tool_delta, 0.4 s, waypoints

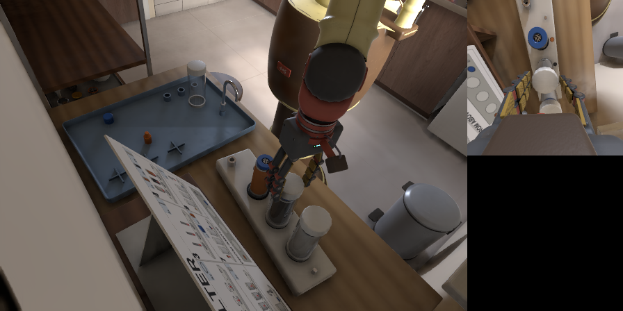R 164 527 368, 0 100 0, 93 0 36, 66. Base. Camera 720, 6 77 64, 100 -8 0

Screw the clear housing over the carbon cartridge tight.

R500500500500500414500 B500500500
